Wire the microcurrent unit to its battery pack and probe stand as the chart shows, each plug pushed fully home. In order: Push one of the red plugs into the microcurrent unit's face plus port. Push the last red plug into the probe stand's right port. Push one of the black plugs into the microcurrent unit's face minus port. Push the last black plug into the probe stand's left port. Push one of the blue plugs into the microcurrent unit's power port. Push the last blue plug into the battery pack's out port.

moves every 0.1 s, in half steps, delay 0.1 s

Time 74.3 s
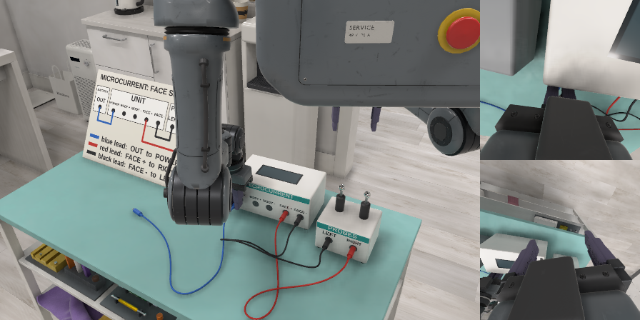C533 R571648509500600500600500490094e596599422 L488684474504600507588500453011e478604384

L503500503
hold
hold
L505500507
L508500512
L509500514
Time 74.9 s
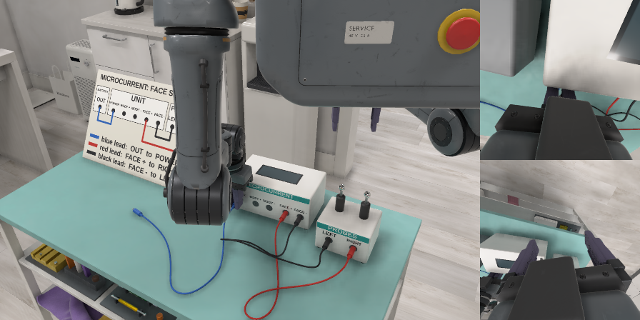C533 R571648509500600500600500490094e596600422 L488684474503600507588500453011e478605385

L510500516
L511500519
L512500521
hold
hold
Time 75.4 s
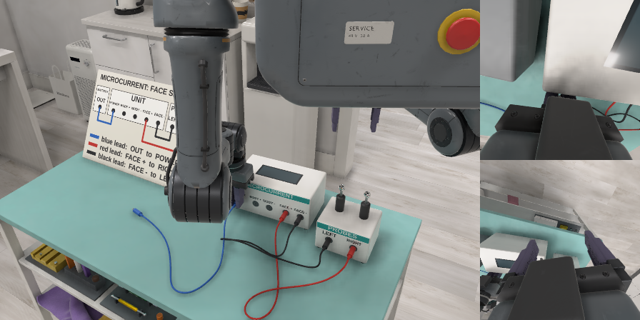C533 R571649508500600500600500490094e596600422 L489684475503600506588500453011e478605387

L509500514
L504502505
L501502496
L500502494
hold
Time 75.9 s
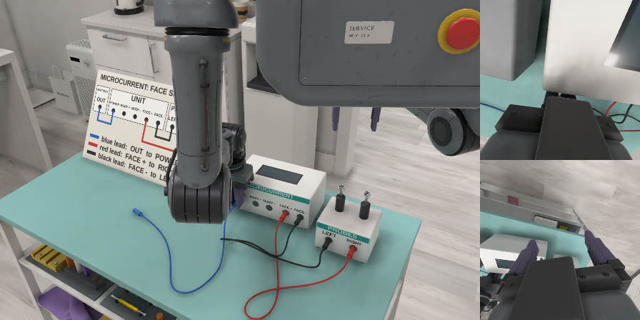C533 R572648509500600500599500490094e596600422 L489684475504600508588500453011e478605385

hold
L500502494498500501515
hold
hold
hold
hold
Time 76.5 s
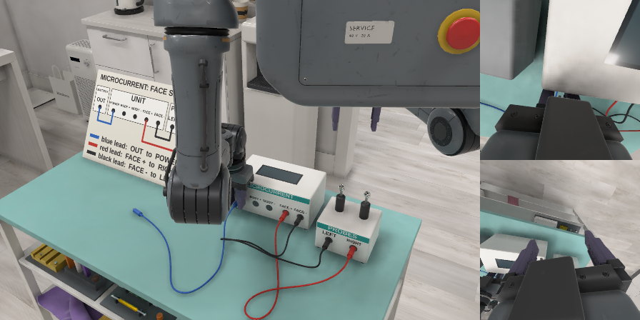C533 R572648509500600500600500490094e596600422 L489685474503600507588500453026e477605385

hold
hold
hold
L494478496
L488456489500498500500
L472456482500486500500
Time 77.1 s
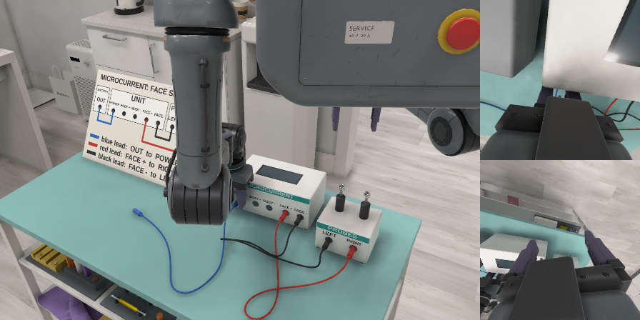C533 R572648509500600500599500490094e596600422 L488681474504600508589500454026e479604382

L460466476500472500500
L448472472500466500500
L442476474500464500500
L438480482500462500500
L437484491500462500500
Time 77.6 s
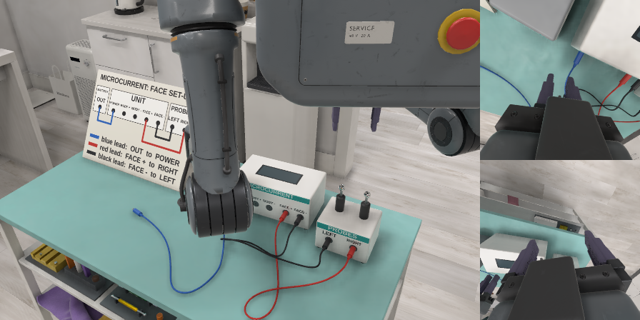C533 R572648509500600500600500490094e596600422 L475672467502600509598500480026e488602375

L437488503500464500500
L437492514499464503500
L435496521499464503500
L430498525500464500500
L434500528500464500500
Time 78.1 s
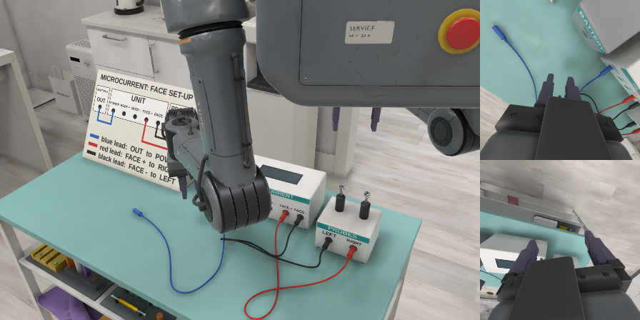C533 R572648509500600500600500490094e596600422 L457670470498600508599500516026e492604384

L435502527500464500500
L432506524501464502500
L433510520501464502500
L436516516500464500500
L439522513500464500500
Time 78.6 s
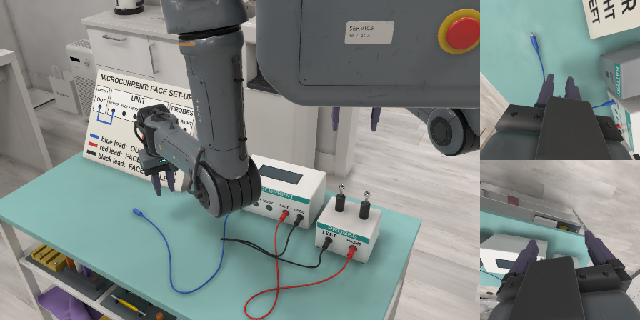C533 R572648509500600500600500490094e596600422 L438672476496600507587500549026e486606397

L439528509499464503500
L440532504499464503500
L448528502500470500500
L462522501500476500500
L481512500
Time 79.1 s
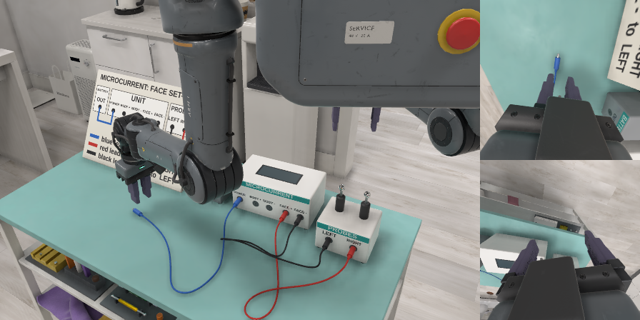C533 R572648509500600500600500490094e596600422 L422679478494600505567500574026e479606405

L496504499
hold
L501500502500500500500
L501502502
L499520503500506500500
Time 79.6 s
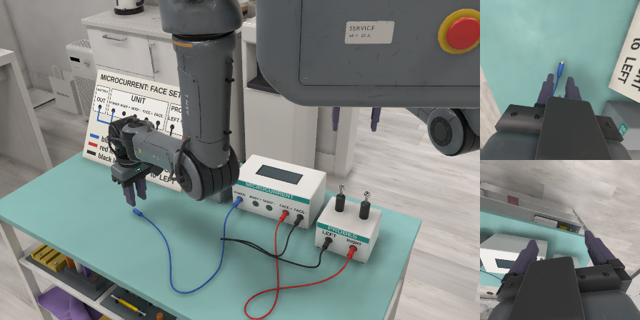C533 R572648509500600500599500490094e596600422 L421681478493600505564501577026e478606406

L497536503500512500500
L498542501502510499500
L499542498502506499500
L501534497
L500524500
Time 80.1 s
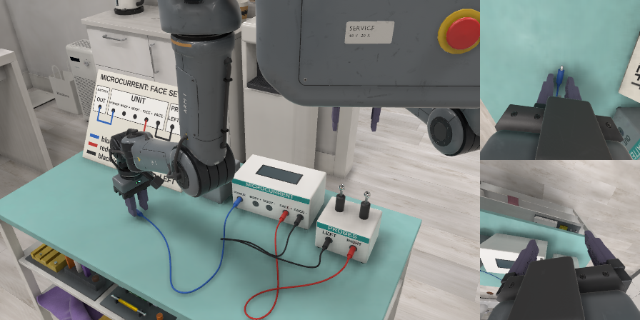C533 R572648509500600500600500490094e596600422 L420691478494600506570500572026e476606408

L499512503
hold
hold
hold
L501500497500500500474
hold
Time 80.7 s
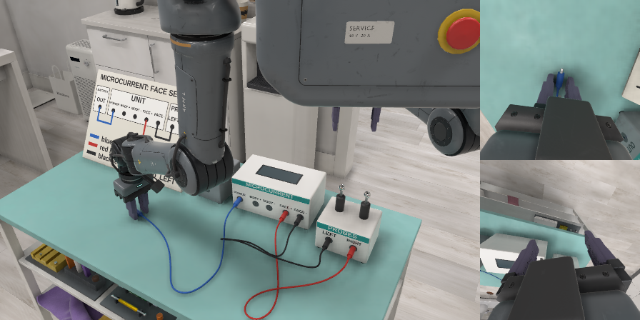C533 R572648509500600500599500490094e596600422 L420693479494600506570500572026e476606409

L500500500
hold
hold
hold
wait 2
L503478501
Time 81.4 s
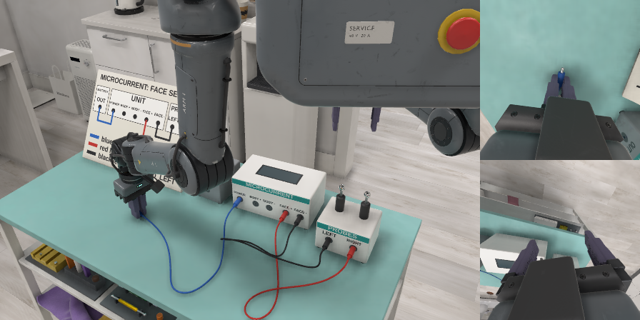C533 R572648509500600500600500490094e596600422 L420693479494600506570500572011e476606409

L504458501500502500500
L506462500498514501500
L510474499498528501500
L512478498500534500500
L514480497500536500500
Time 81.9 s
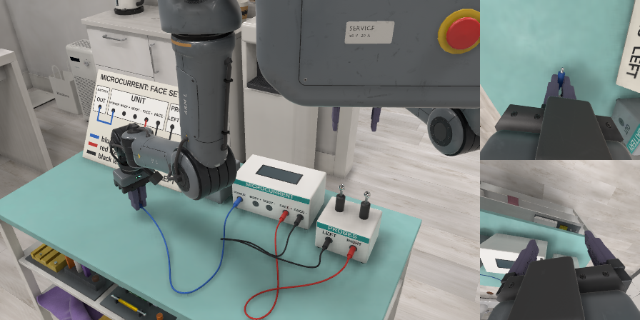C533 R572648509500600500599500490094e596600422 L422684478494600506579501561011e478606405

L516480497500536500500
L516480497500536500500
L516480497500536500500
L516480497499534498500
L516482497499534498500
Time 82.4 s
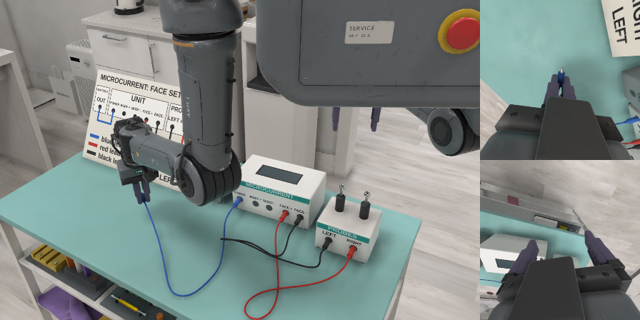C533 R572648509500600500599500490094e596600422 L427679477497600508595501530011e480606402

L516482498500536500500
L516484498500536500500
L518488498500536500500
L521490499500534500500
L522492496500534500500
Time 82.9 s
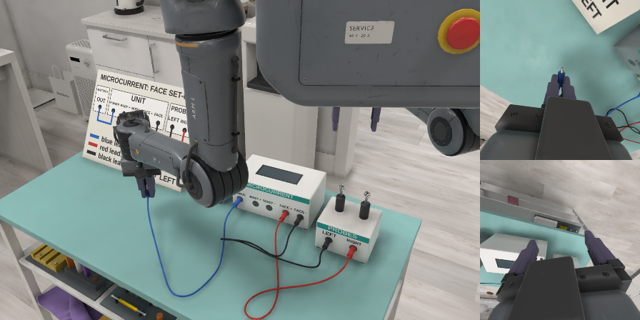C533 R572648509500600500600500490094e596600422 L431674477499600508600501496011e483606401

L524496496499536498500
L524500496499536498500
L525500498500534500500
L523500498500534500500
L523502500500536500500
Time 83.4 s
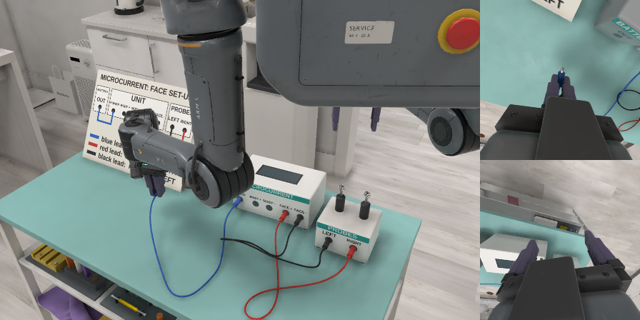C533 R572648509500600500600500490094e596600422 L438673476502600508593501462011e485606400

L524506508500532500500
L529516522499518498500
L535524532
L528522532
L517516524
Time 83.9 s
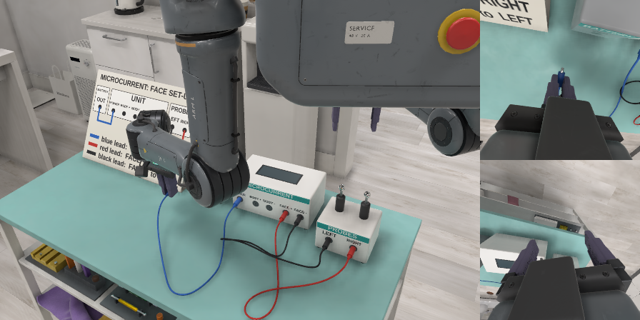C533 R572648509500600500599500490094e596600422 L447678482505600507584500446011e481606401

L509510514
L505504507
L503502501
hold
hold
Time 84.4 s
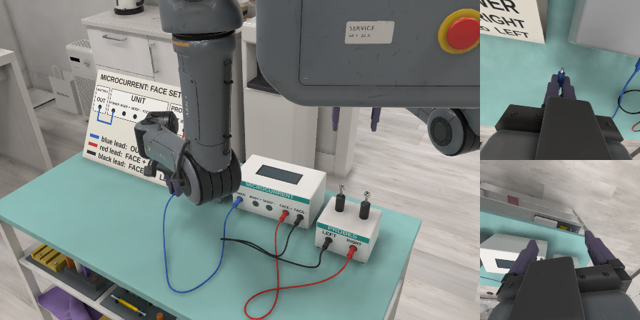C533 R572648509500600500599500490094e596600422 L448679484505600507584500446011e480606402

L521506495
L543514489
L554518485501502502500
L555516489
L545512507
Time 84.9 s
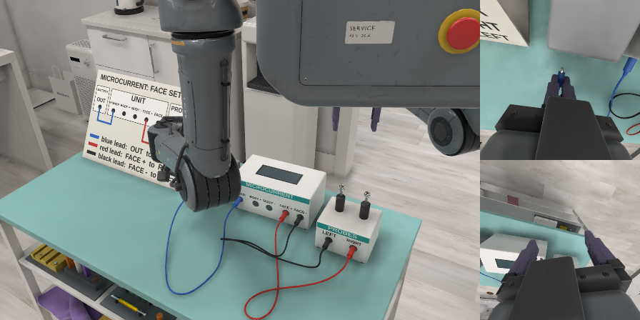C533 R572648509500600500600500490094e596600422 L460683481504600507584501445011e480606395

L531508527
L519502529
L514500521
hold
L504498505
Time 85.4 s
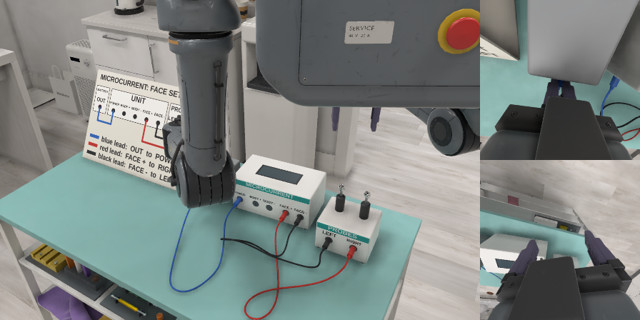C533 R571648509500600500600500490094e596600422 L464684486504600507584501445011e478606398

hold
hold
L505498507
L506498511
L509498514
L510498518
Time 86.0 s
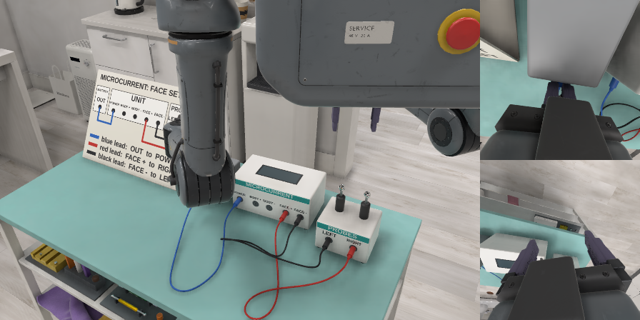C533 R571648508500600500600500490094e596600422 L464684487503600506584501445011e478606399

L511498519
L512498521
L510498518
L510498518
hold
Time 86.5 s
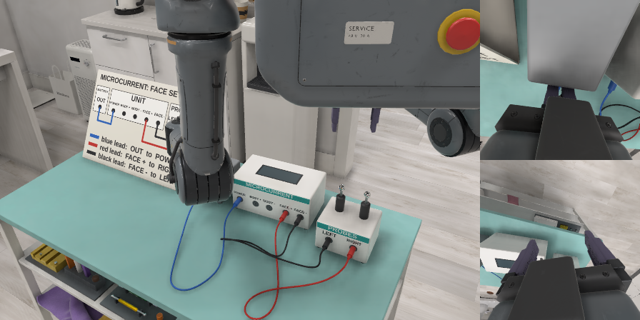C533 R571649508500600500600500490094e596600422 L465684488503600506584500445011e478606401

hold
L504500505
L499504496
L498504494
L498504494
hold
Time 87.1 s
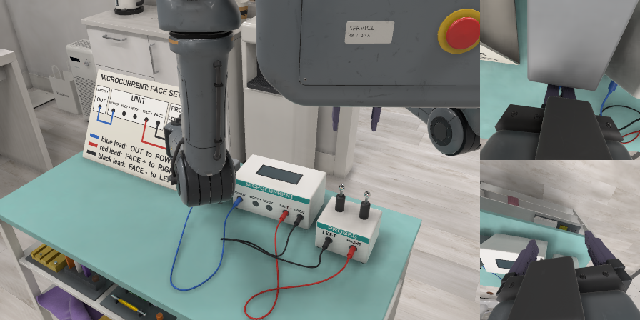C533 R572648509500600500599500490094e596600422 L465684488504600508584501445011e478606399

hold
L499500498500500500500
hold
L499500498
hold
L499500498500500500515
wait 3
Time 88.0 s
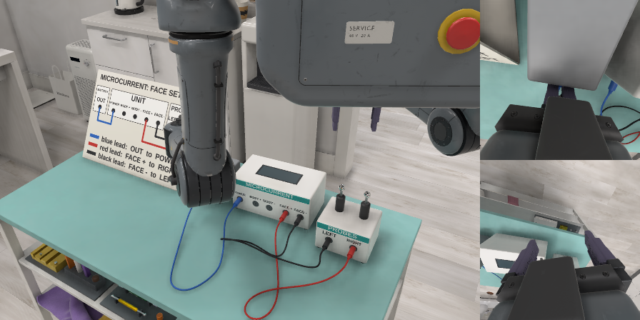C533 R572648509500600500600500490094e596600422 L465684487504600508584501445022e478606399

hold
hold
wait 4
L500500500498500501500
L501500502
hold
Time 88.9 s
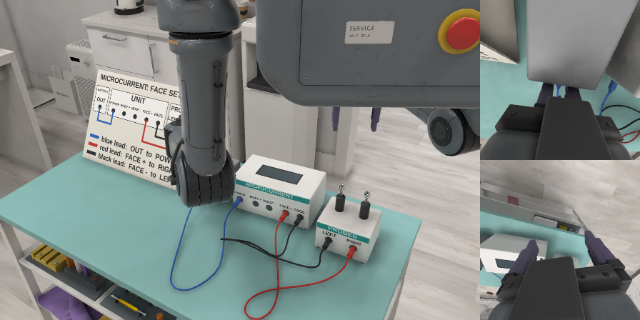C533 R572648509500600500599500490094e596600422 L465684488504600508584501445026e478606399

hold
hold
L495480493
L486460490
L467450491
L447448493
